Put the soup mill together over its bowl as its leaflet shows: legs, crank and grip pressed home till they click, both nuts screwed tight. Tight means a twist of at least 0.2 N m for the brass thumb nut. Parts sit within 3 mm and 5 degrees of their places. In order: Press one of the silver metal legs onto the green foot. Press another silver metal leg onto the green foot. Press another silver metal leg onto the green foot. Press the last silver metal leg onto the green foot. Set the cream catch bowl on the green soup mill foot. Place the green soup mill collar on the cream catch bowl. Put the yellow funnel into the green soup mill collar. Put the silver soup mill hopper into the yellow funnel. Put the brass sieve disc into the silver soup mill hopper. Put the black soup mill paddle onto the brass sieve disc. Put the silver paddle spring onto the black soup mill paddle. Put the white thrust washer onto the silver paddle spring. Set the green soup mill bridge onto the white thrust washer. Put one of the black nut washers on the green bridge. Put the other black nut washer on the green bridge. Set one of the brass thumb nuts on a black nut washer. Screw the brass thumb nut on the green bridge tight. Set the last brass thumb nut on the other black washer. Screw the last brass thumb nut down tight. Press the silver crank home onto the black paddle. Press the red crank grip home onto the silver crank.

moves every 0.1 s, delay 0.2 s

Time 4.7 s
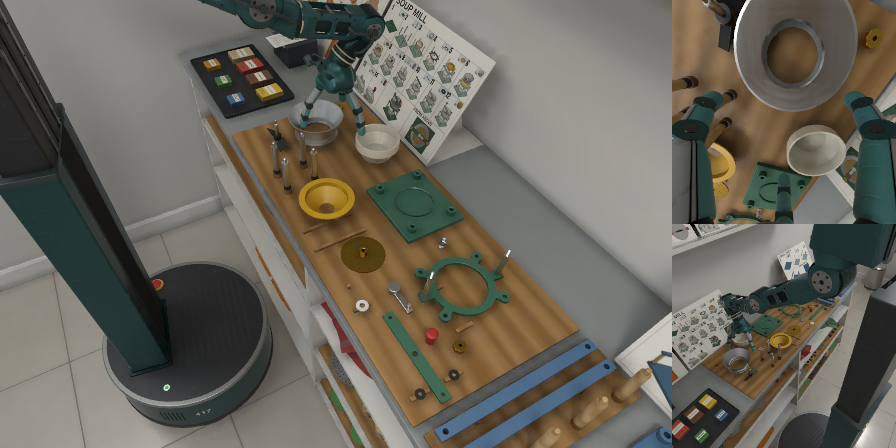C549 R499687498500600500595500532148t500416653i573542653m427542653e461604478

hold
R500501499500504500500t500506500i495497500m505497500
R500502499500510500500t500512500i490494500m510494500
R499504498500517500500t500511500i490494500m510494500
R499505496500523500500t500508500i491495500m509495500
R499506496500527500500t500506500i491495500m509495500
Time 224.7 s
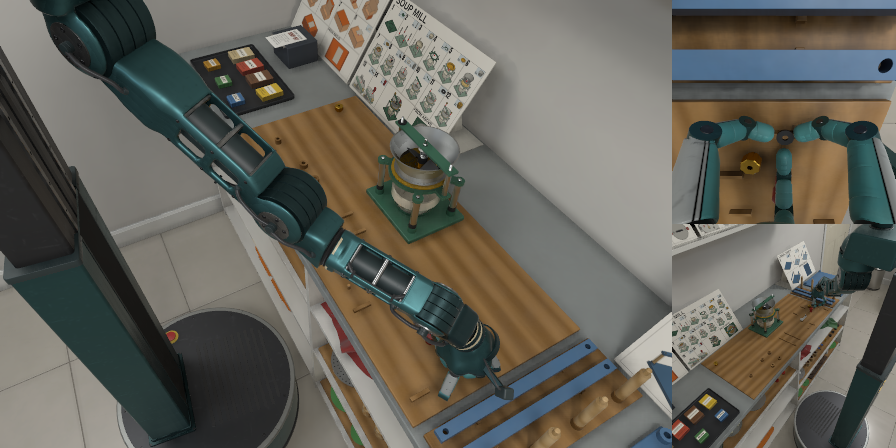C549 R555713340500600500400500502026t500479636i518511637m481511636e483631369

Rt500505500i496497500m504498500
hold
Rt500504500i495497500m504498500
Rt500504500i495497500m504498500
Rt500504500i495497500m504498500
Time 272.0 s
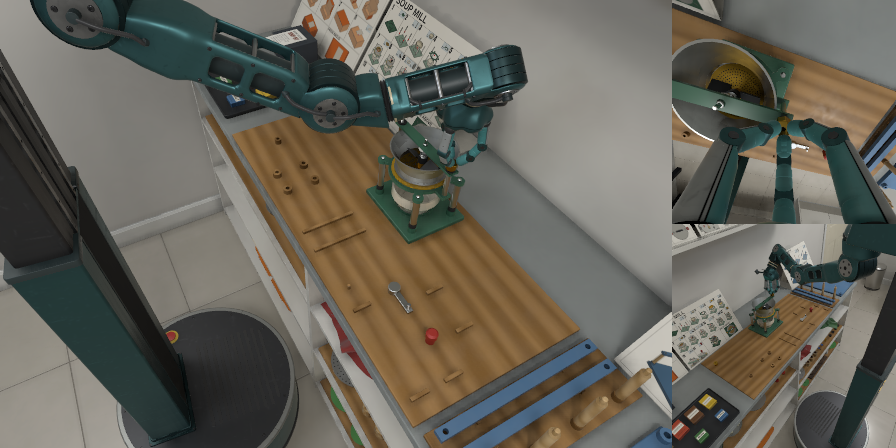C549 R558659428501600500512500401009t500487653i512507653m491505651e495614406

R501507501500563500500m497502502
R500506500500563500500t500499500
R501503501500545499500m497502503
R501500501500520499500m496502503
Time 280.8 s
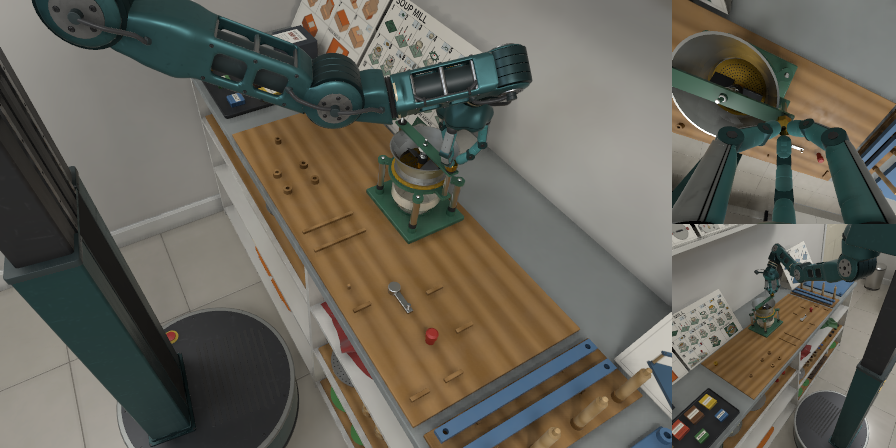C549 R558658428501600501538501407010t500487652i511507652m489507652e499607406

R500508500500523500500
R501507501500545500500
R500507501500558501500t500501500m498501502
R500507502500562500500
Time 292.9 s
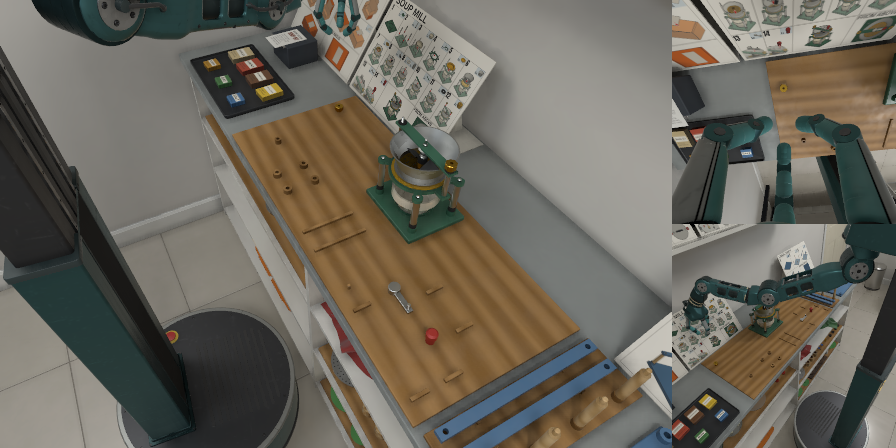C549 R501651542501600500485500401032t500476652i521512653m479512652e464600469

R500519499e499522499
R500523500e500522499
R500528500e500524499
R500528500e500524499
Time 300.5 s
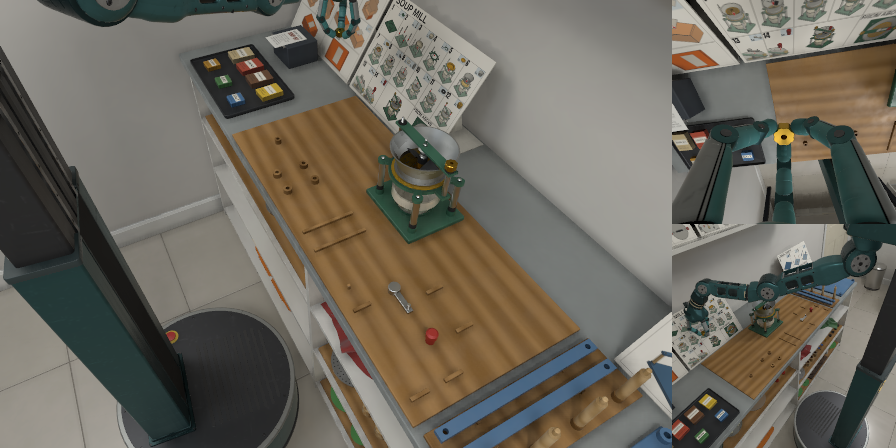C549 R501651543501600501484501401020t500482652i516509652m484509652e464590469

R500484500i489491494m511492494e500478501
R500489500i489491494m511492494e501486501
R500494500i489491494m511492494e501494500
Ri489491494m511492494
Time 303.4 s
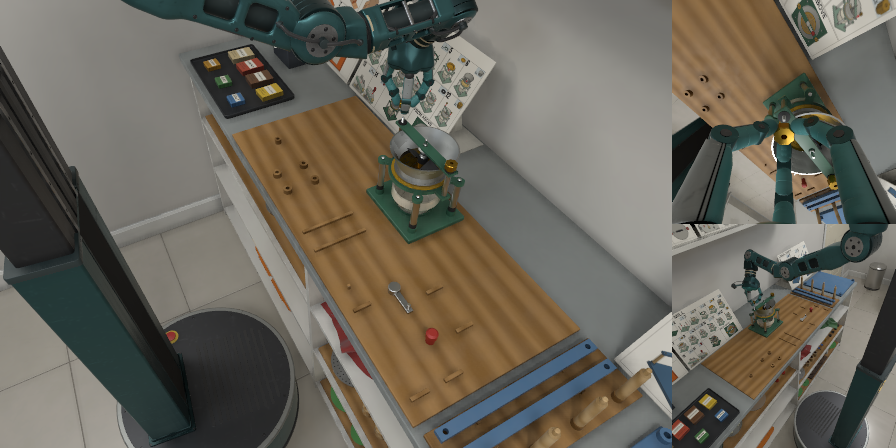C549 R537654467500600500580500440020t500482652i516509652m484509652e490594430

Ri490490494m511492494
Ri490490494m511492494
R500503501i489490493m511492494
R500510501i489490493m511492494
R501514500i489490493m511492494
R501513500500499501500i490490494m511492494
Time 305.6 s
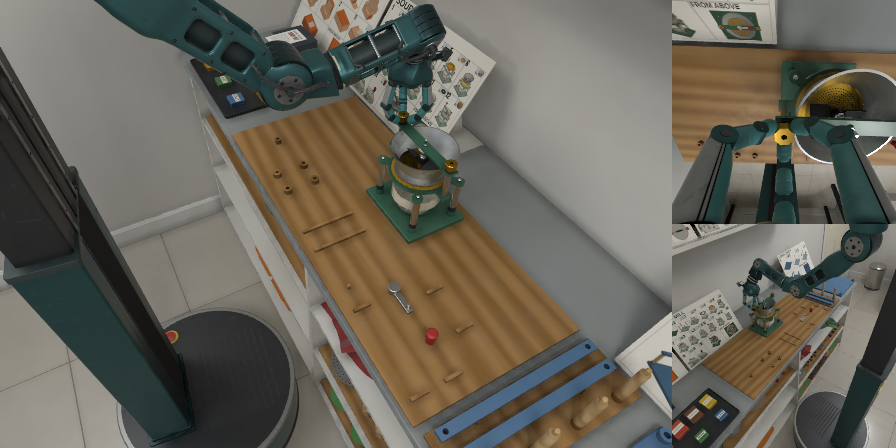C549 R537662467500600500469500405020t500482652i516509652m484509652e474615423

R500501500501546499500i490490494m510492495
R500501500501522499500i490490494m510492495
Ri489489494m511492494
Ri489489494m511492494
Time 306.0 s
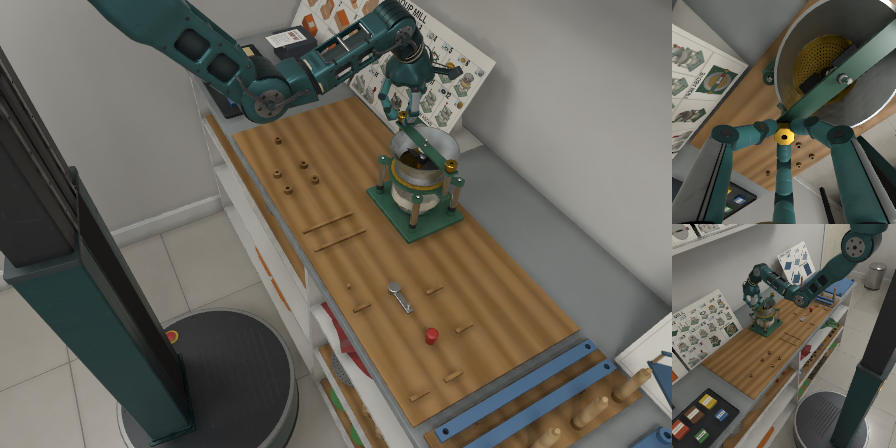C549 R537662467500600501425501434020t500482652i516509652m484509652e467619424

Rt500509496i490490494m510492494
R500500500t500504498i495495497m505496497
Rt500499500i500500499m500500501
R500496500i501500500m499500500
R500491500t500499500i501501500m499501500
R501488500t500498500i501501500m498501500
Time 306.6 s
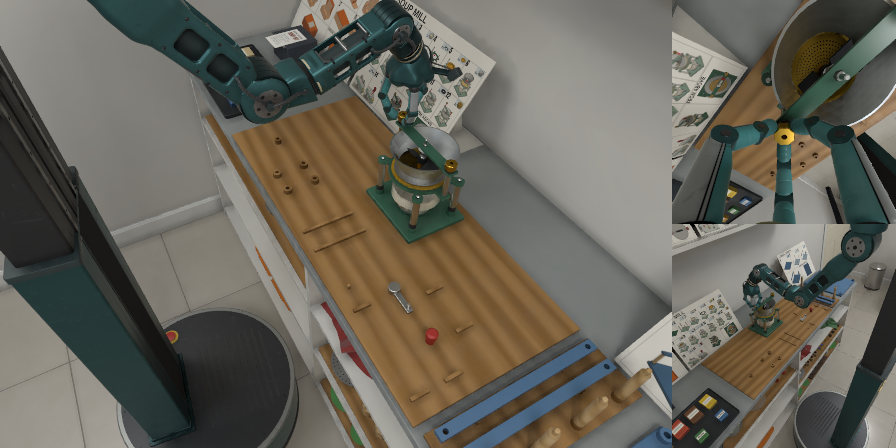C549 R537662467500600501425500434022t500481652i517510652m483510652e467619424

R500487500t500497500i502501500m497501500
R500491500i502501500
R500496500t500498500i502501500
Ri502501500m499501500
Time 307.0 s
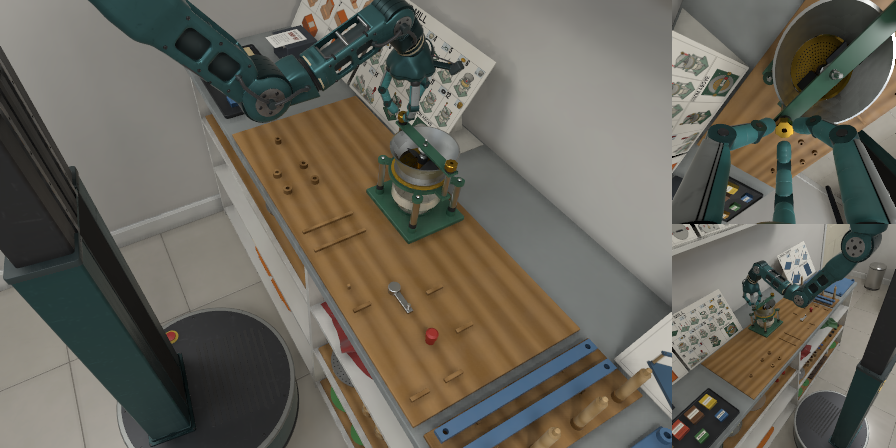C549 R537657467500600501425500434027t500478652i519511652m481511652e468618425

Rt500499500
hold
R500500500499485500500t500505500i495497500m505497500
R500500500499460500500t500508500i493496500m507496500
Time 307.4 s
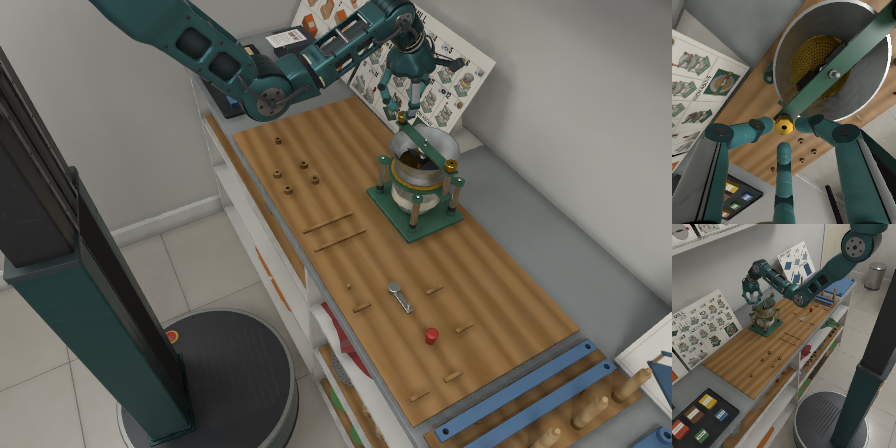C549 R537657467500600501425500434031t500476652i521512652m479512652e468618425

R501499500500444500500t500506497i491495496m509495496
R501500500501439500500t500501500i499499500m501499500
R501500500501438501500t500502501i498499501m503499501
R501500500500438501500t500501502m501500502
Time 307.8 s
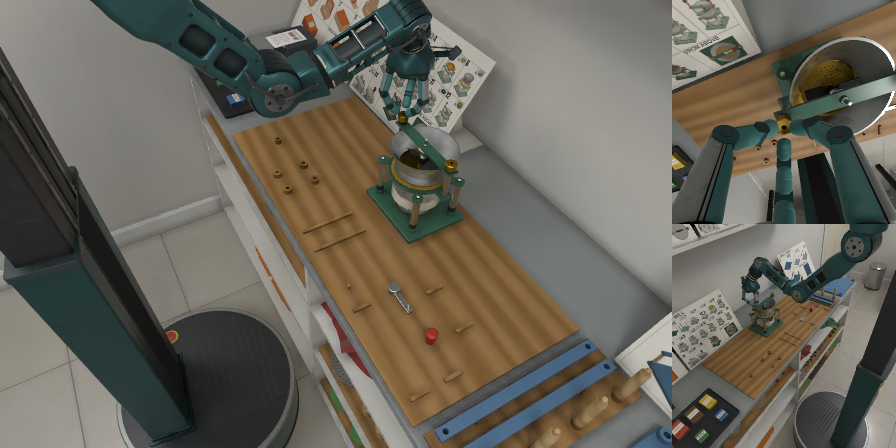C549 R537657467500600499497499400016t500483651i514508651m486508651e475613424

R500499500501440501500t500503501i497498501m502499501
R500499501501444501500t500508496i490494494m511494494
R500501500501454500500t500501500i499499500m501499500
R499505500500475500500t500499501
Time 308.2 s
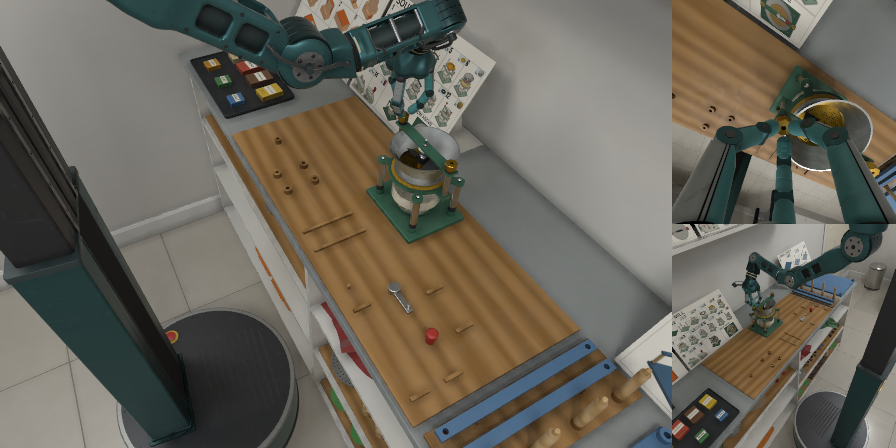C549 R537657467500600500566500425007t500487652i510506651m490506652e488598428

R499508500500499500500
R500506500500525500500
R500506500500543500500m498501501
R500506500500554501500i503502502m497502502
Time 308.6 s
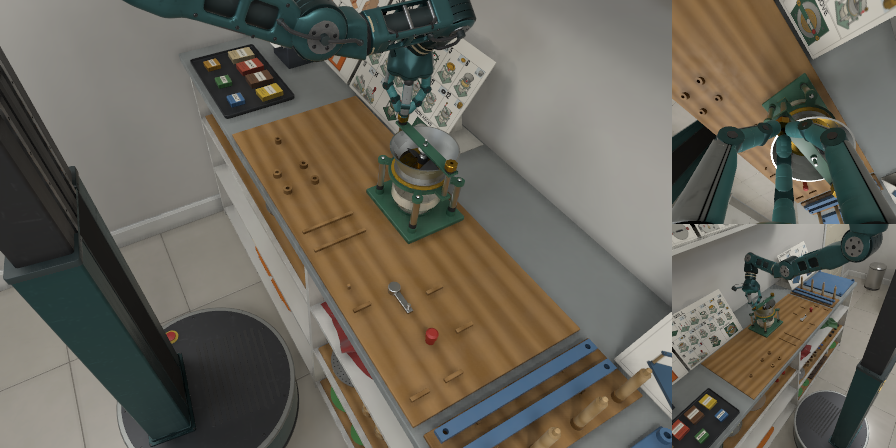C549 R537658467501600500565500424008t500486653i510506651m490506651e489596429

R500506500500559501500
R499506500500562500500
R499506500500563500500i504502502m496502502
R499506500501563500500t500501500i505503503
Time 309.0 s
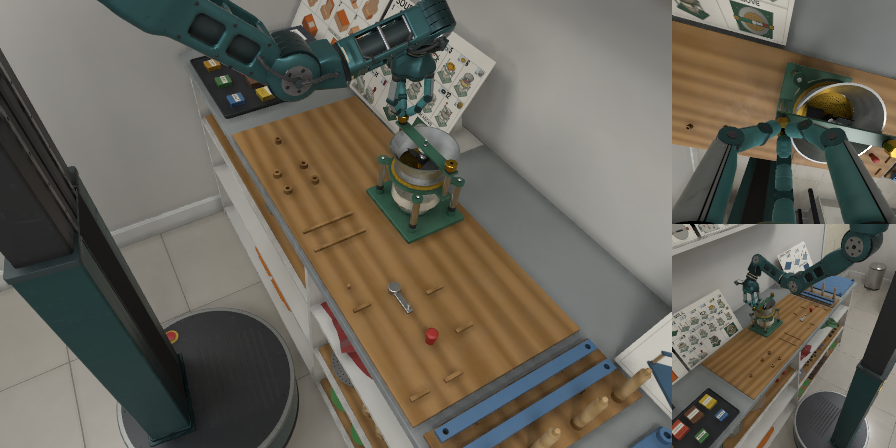C549 R537658467500600499498499400007t500486653i509505651m490506651e478611424

R499506501501561500500
R499502501501543499500i506503503m496503503
R499499501500517499500m495503503
R499498501500485500500i506503503
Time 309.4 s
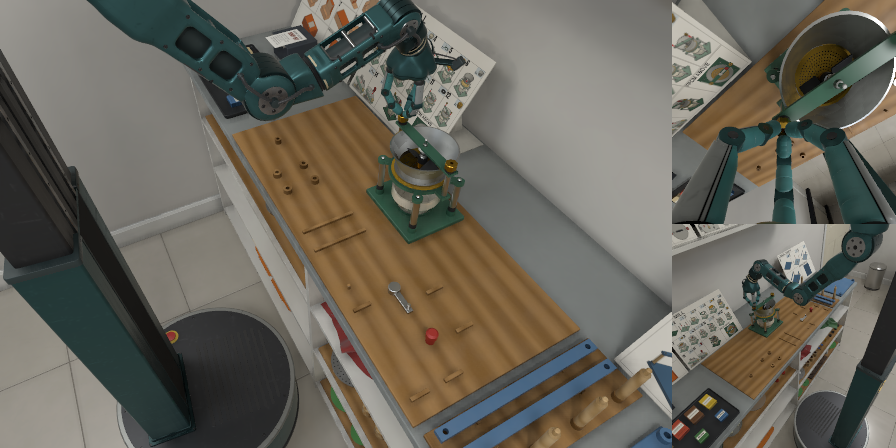C549 R537658467500600500428500431008t500487653i510506652m489506652e469618425

R500499500500457500500
R501499499500443500500i499499499m499500500
R501499500501439500500i497498498m502499499
R501499501501438500500m503498498
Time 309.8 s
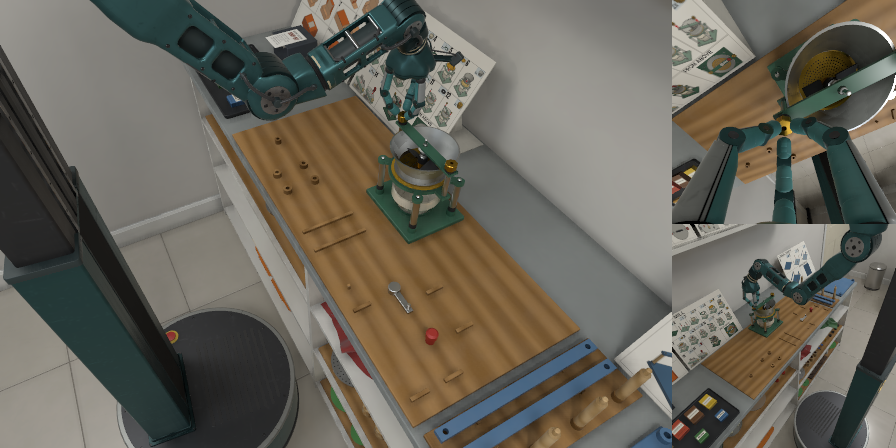C549 R537657466500600499479499402014t500487653i514508654m486508654e473615424

R501499501501439500500i498499499
R501499501501443501500
R500499500500447501500
R500501500500457500500
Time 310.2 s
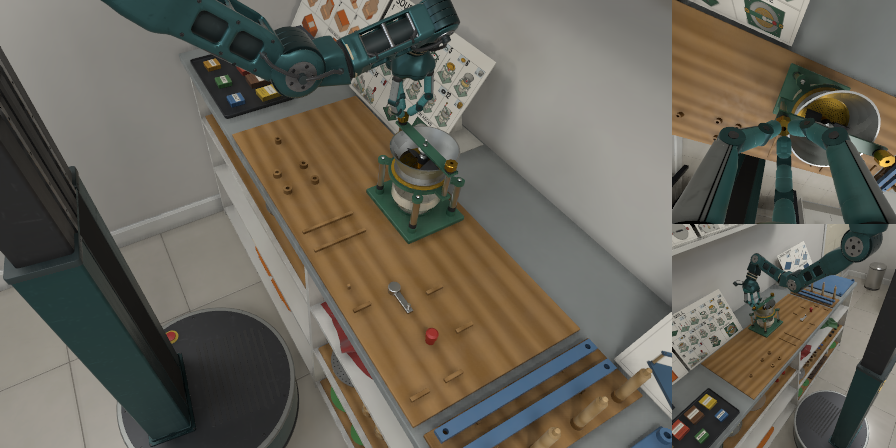C549 R537657467500600500560500420010t500487653i512507653m488507652e485602427

R499505500501477500500
R499507500500500501500
R500506500500525500500m500500501
R500506501500543500500
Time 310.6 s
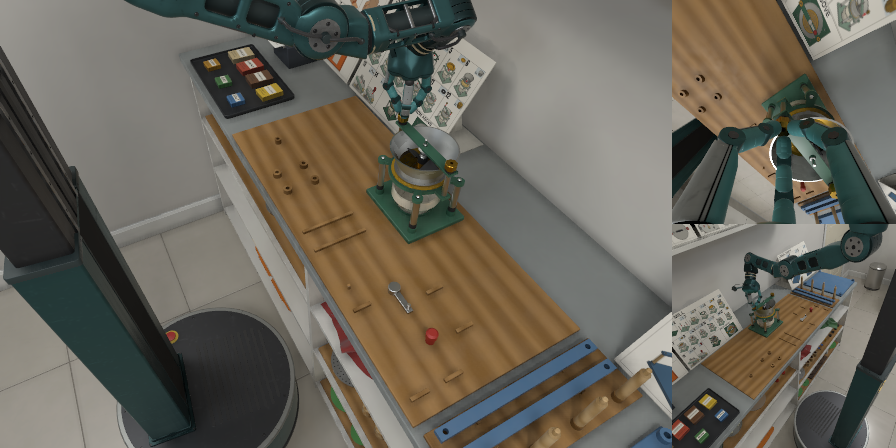C549 R537658467500600500576500436010t500487653i512507653m489506651e491592430

R499506501500554500500t500499500m499501502
R499506501500559500500
R499506501500562500500m498501502
R499506501501563500500
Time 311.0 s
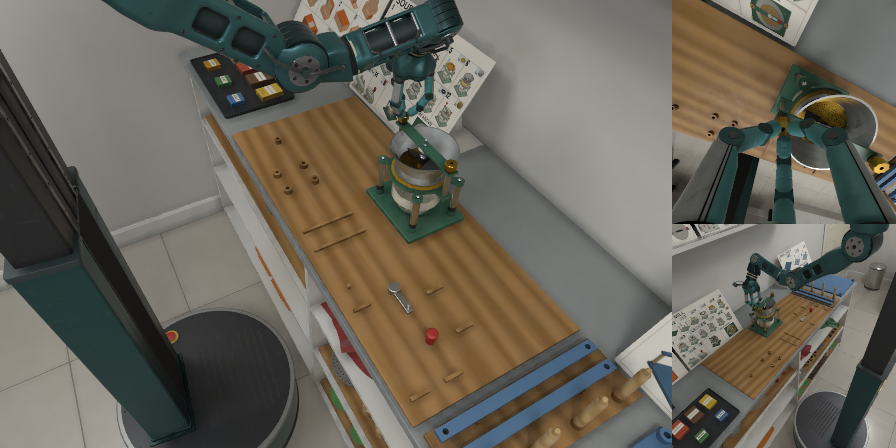C549 R537658466500600499510499400009t500486652i512507652m490506651e481608425

R500506502501563499500
R500506502501561499500m497502503
R501502502501543499500m496502503
R501499502501518499500
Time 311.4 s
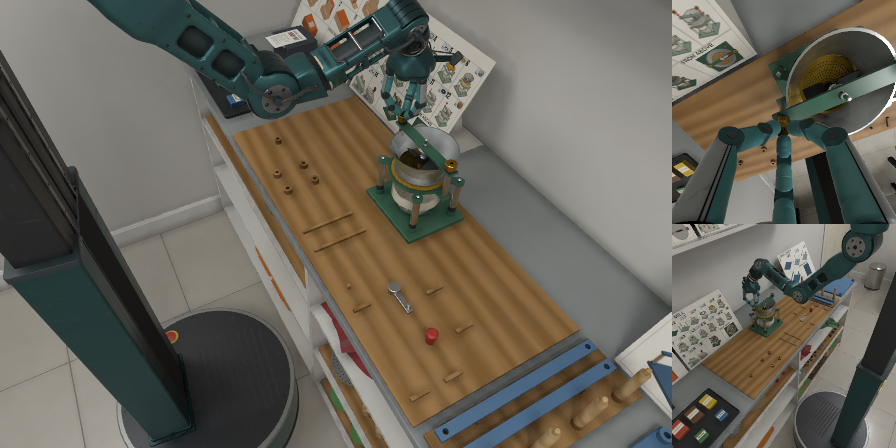C549 R537658466499600500437499422009t500486652i512507652m490506651e470617424

R501498502500485500500
R500499501500457500500m496502502
R500499499500442499500
R500499499501439499500m500500499
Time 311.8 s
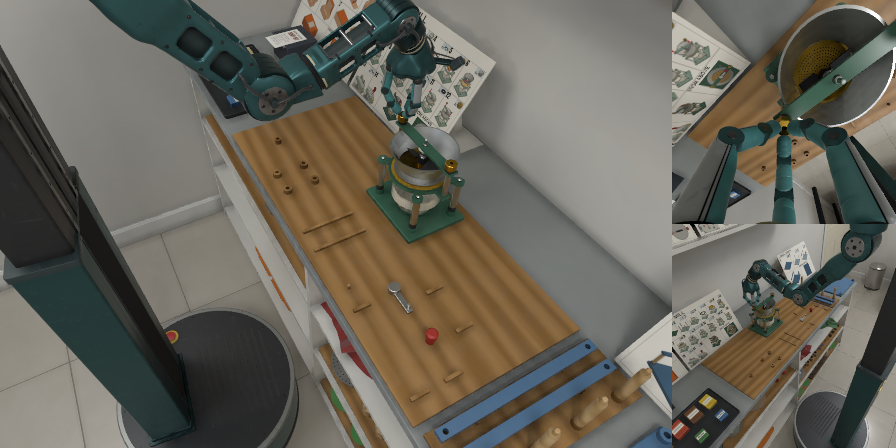C549 R537658467499600499448499415012t500486652i512507652m487507654e471617424

R501499500501438500500m502499498
R501500501501439501500
R501500501501443501500m501499499
R501499501500447501500
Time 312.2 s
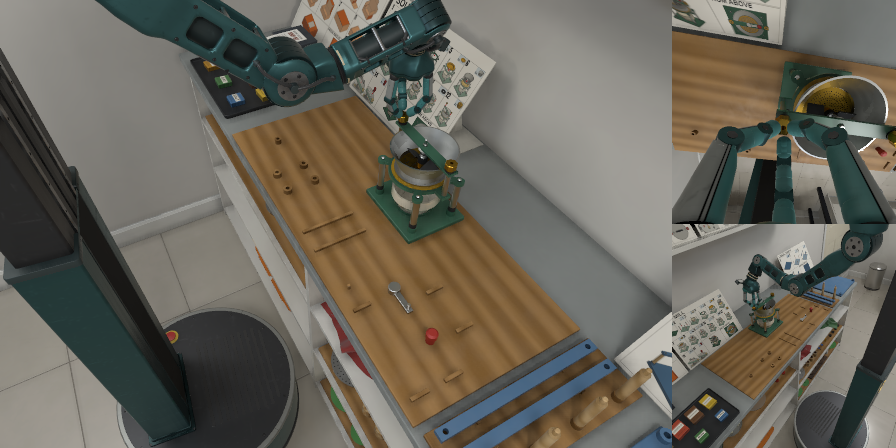C549 R537658467500600499534499406011t500486653i512507652m488507653e482606425

R500500500500457500500
R499504501501477500500
R499507500500500500500
R500507500500525500500
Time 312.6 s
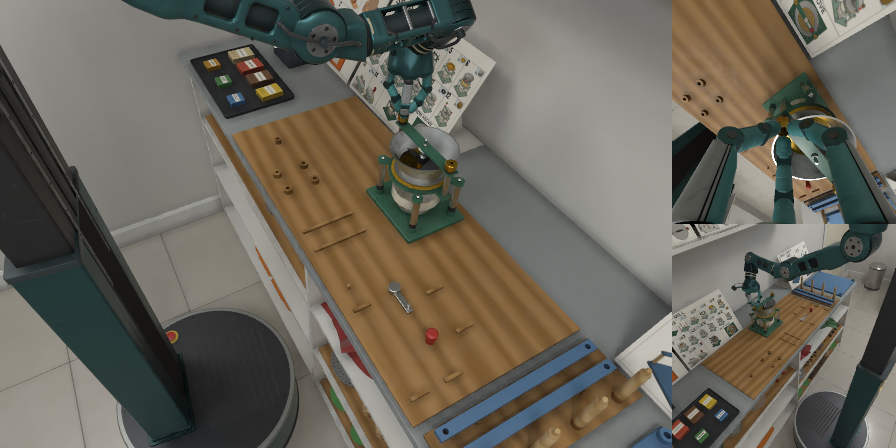C549 R537658467500600500581500441011t500486653i511507652m488507652e491592430

R500507500500543500500
R500506500500554501500
R499506500500560501500i501501501m500500501
R499506501500562500500
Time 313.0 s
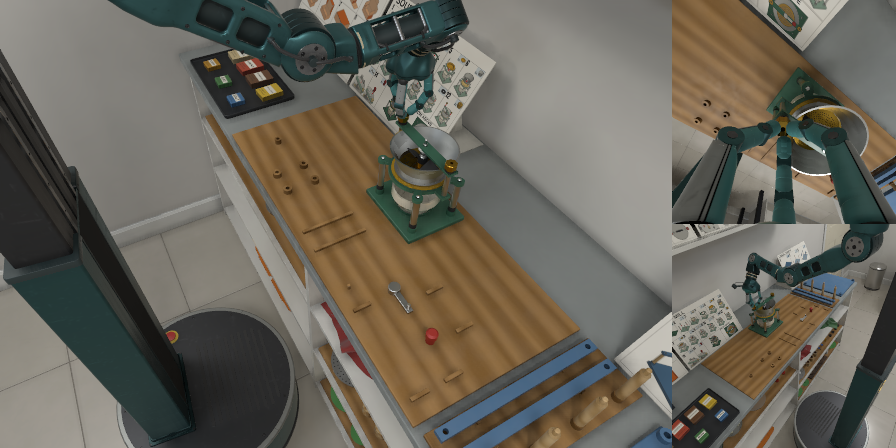C549 R537658466500600499541499409010t500486653i510506652m488507652e484604426

R498506501501563500500i502501502m500500502
R499506501501563500500
R499506502501561499500i503502502
R500503502500542499500
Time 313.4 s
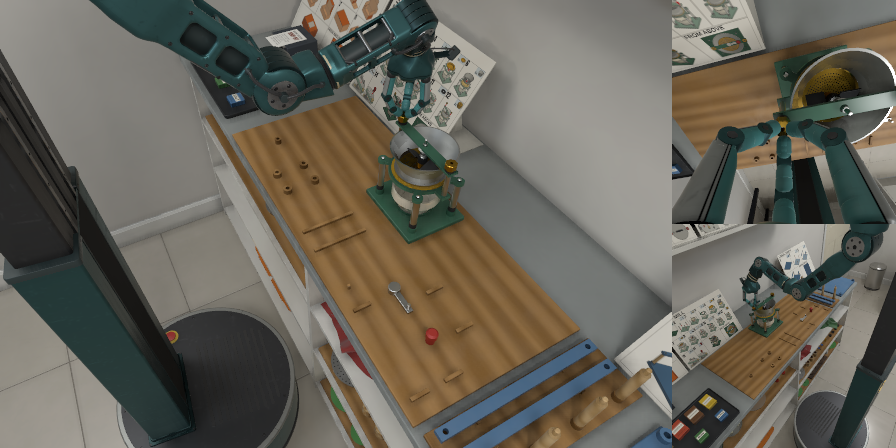C549 R537658466499600500445499416009t500486653i510506652m489506652e472616424

R501500502
R501499501500485500500m498501501
R501499501501457500500m498501501
R501499500501443500500
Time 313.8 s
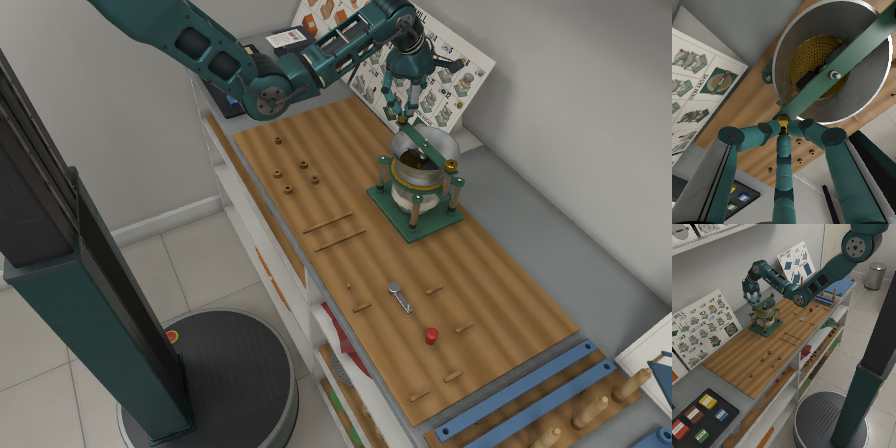C549 R537658467499600499433499426010t500486652i512507653m489506653e469618425

R500500499501439500500m499501500
R500500500501438500500
R501499501501439500500i499499499m500500499
R501499502501443500500
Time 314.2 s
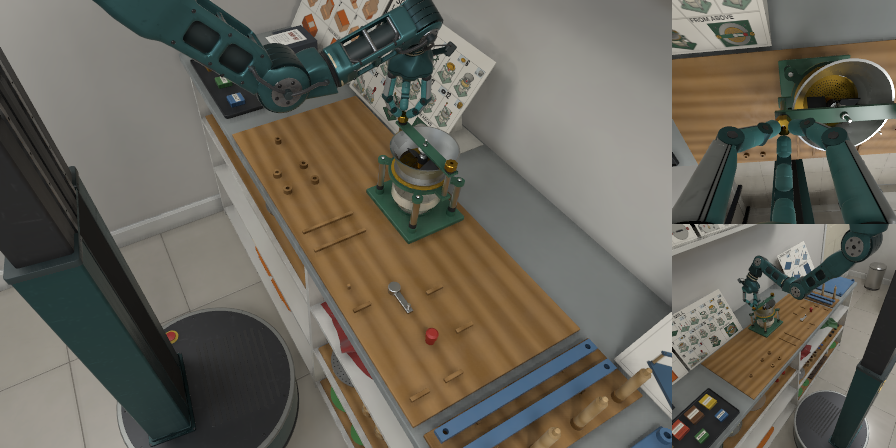C549 R537658466500600499523499403012t500486652i513508654m488507653e479610424

R501499501501447501500
R500499500500457501500
R499499500500477501500
R499500500500493500500
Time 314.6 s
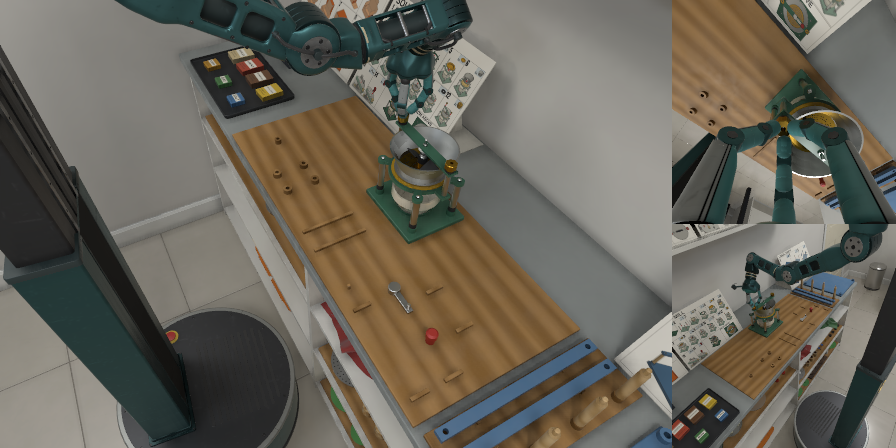C549 R537657467500600500580500440011t500486653i512507653m488507652e490594430

hold
hold
R500504500
R500508500500503500500
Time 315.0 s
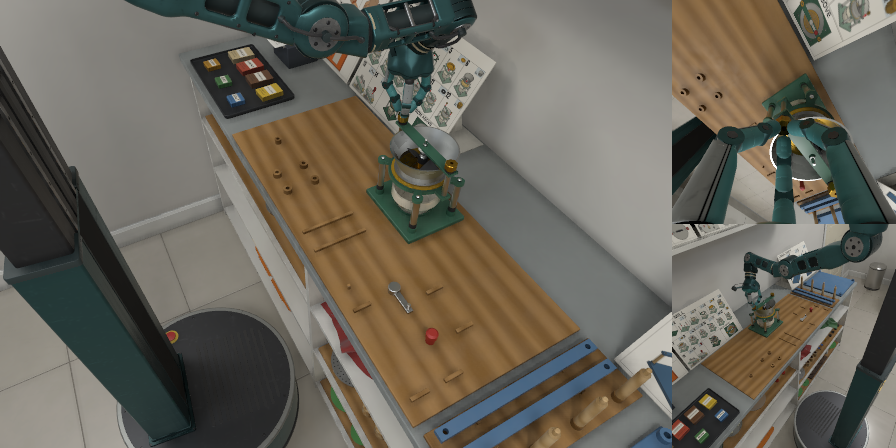C549 R537657467500600500581500442011t500486653i512507653m488507652e491592430

R500507500500520500500
R500507500500538500500
R500507499500550501500
R499507500500557501500m500500501
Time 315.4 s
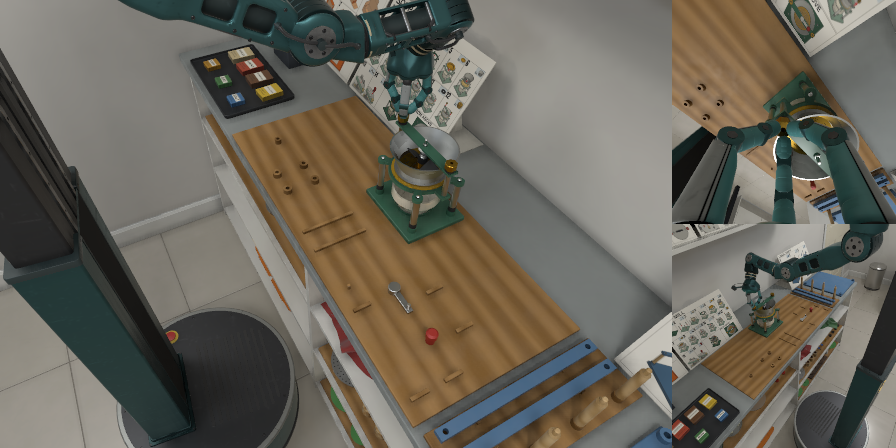C549 R537658467501600500563499422010t500486653i511506652m488507652e488599428

R499506500500561500500
R499506500501563500500
R499506501501563500500i502501502
R499506501500562500500
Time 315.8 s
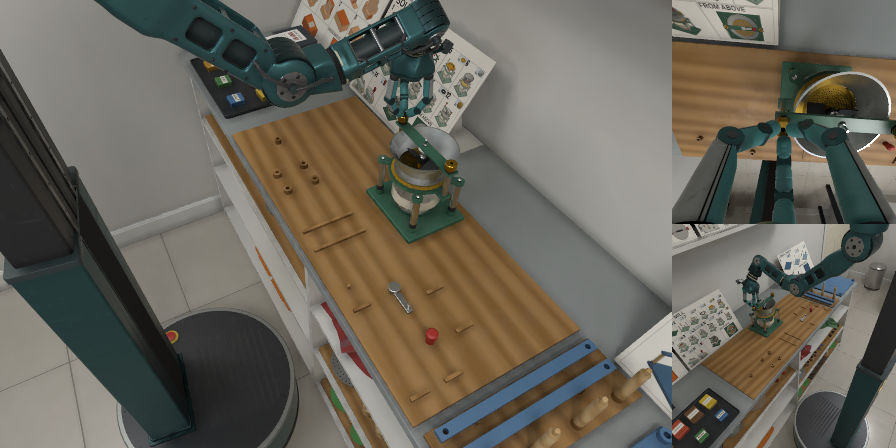C549 R537658466500600499482499402009t500486653i510506652m489506652e475613424

R499504502500549499500m499501502
R499500501500525499500i503502502
R500499501500494500500
R500499500500464500500
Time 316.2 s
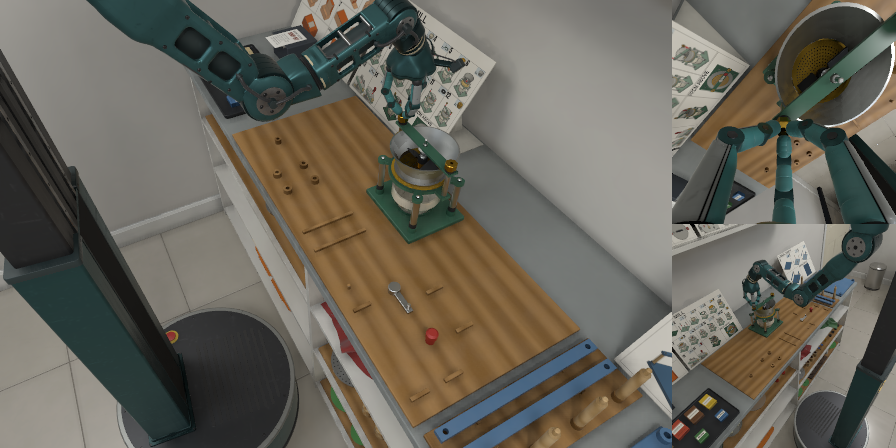C549 R537658467500600500426500433010t500486653i511506653m489506653e468618425

R500500499500446500500
R501500499501439500500
R501500500501438500500i500500499m500500499
R501499501501438500500
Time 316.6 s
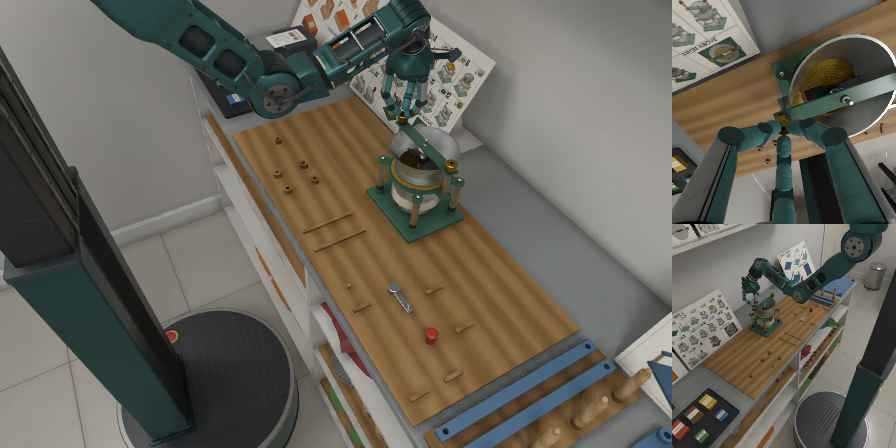C549 R537658466500600499483499401012t500486652i513507654m488507654e475614424

R501499501500441501500i499499499
R501499501500446501500
R500500501500453501500
R499503500501471501500
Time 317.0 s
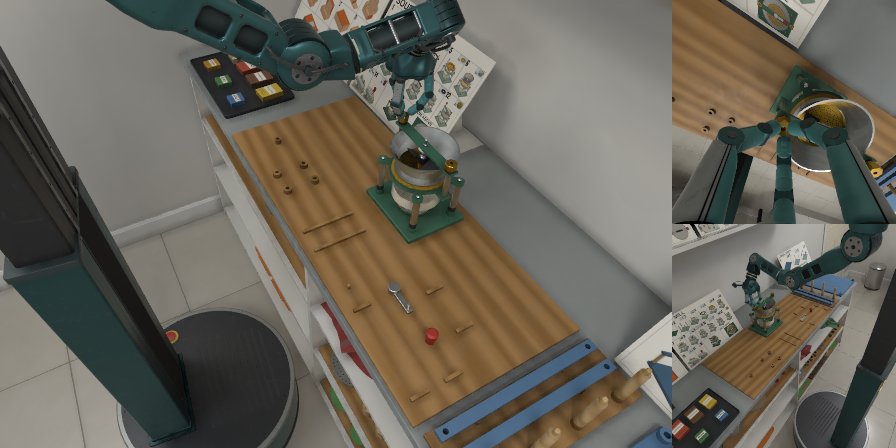C549 R537658467500600499564499423011t500486653i512507652m488507653e487599428

R499506500501492500500
R499507499500518500500
R500506500499539500500
R499506501500551500500
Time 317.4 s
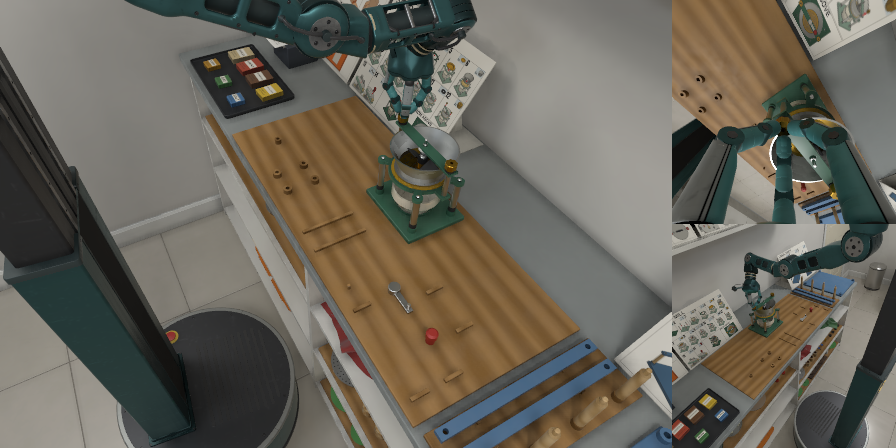C549 R537658467500600500575500434010t500486653i512507652m490506651e490594429

R499506501500558500500t500501500m498501502
R499506501501562500500m498501502
R499506501501563500500m497502502
R499506501501563500500
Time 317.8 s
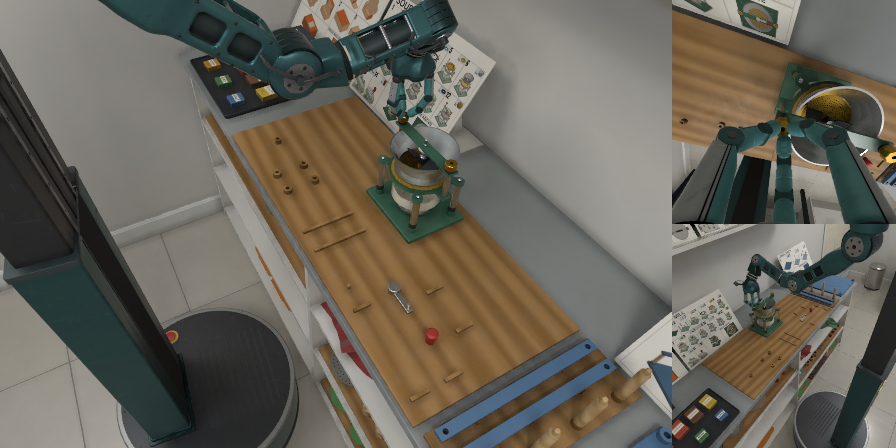C549 R537658466500600499505499400009t500487652i512507652m490506651e478611424

R499506501500563500500m496502503
R500503502500550499500
R500499502501525499500
R500498502501494499500m495503503
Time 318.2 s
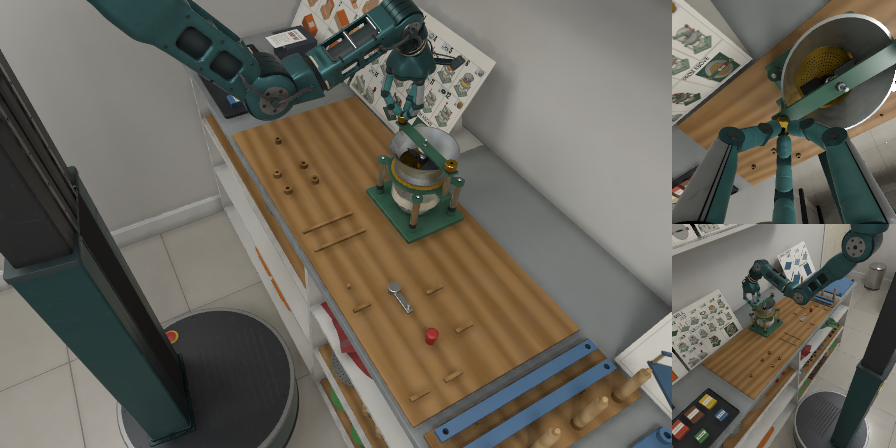C549 R537658466499600500427499432009t500487652i512507652m490506652e469618425

R500499500500465500500
R501499499500446500500m499501500
R501499500501439500500m502499499
R501499500501438500500
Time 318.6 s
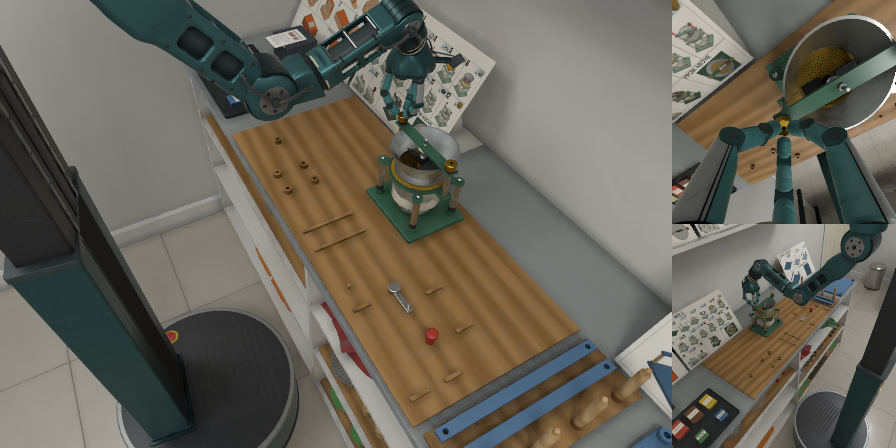C549 R537658467499600499462499408012t500487652i512507652m486508654e472616424

R501499500501438500500m502499499
R501499501501441500500
R501499501501446500500
R500500501500453501500
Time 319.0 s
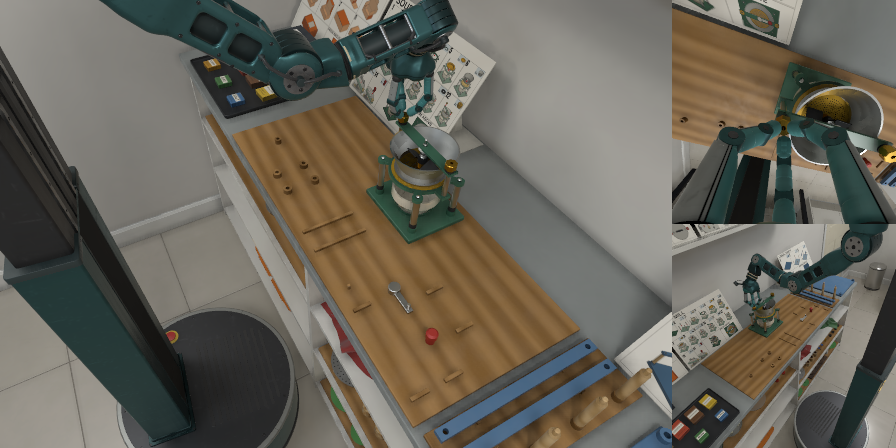C549 R537658467500600500556500417010t500487652i512507652m488507653e484604426

R499504500500471501500
R499507500500492500500
R499507500500518500500
R500506500500539500500
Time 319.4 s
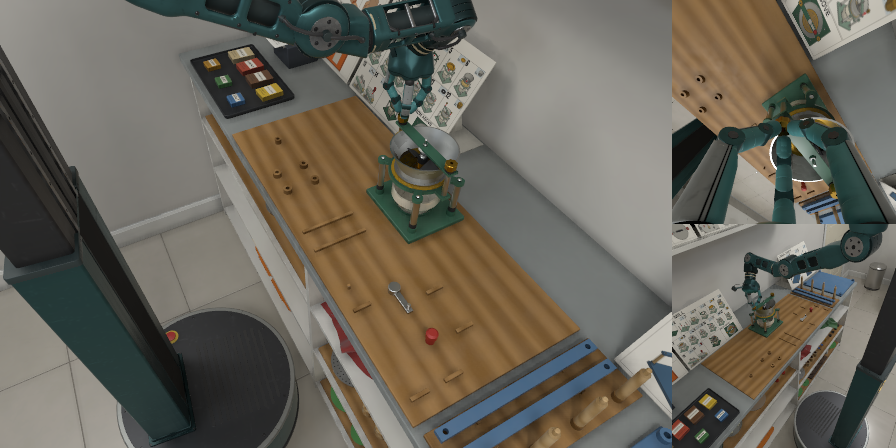C549 R537658467500600500581500441010t500487652i512507652m489506652e492591430

R499506501500551500500
R499506501500558500500
R499506501501562500500m498501502
R499506501501563500500
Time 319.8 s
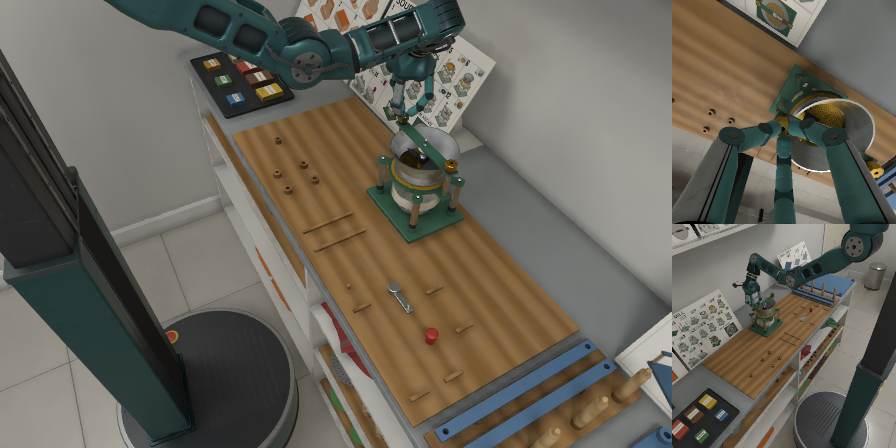C549 R537658466500600499527499404009t500487652i512507652m490506651e482607425

R499506501501563500500m497501502
R500506502500563500500
R500504502501550499500
R500500502501526498500t500499500m496502503
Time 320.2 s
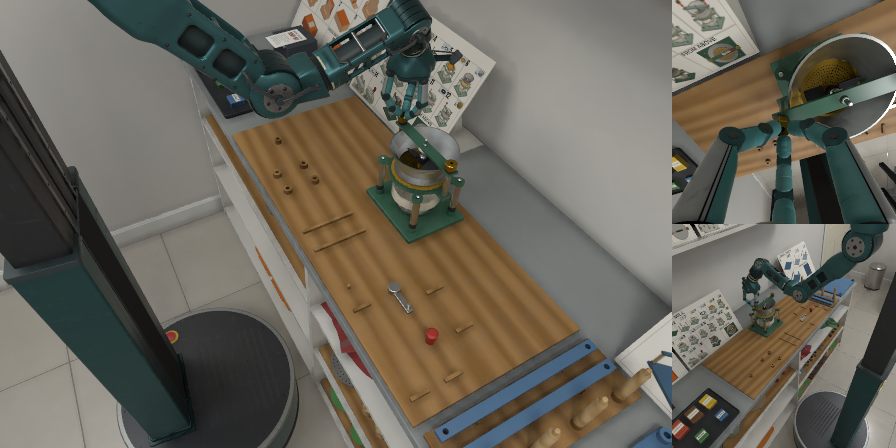C549 R537658466499600499442499419009t500487652i512507652m490506651e471617424

R500498502500494499500t500499500
R501499501500464500500
R501499499500446500500
R500499499501440500500m501499499
